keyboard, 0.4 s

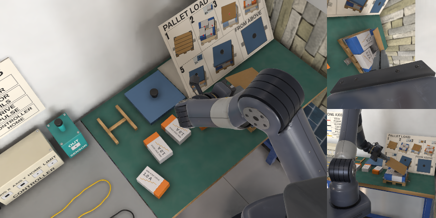R 163 966 597, 70 44 57, 34 -90 28, 2. Camera 1108, -6 87 49, 100 7 0

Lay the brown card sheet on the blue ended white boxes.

> f10 s3 x2
